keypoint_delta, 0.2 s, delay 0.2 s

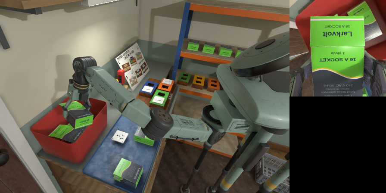R -293 534 557, -30 95 -11, 68 29 67, 85. Base. Camera 788, 4 60 80, 100 -6 0

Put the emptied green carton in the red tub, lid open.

R435566479523522528450469569 B500500500
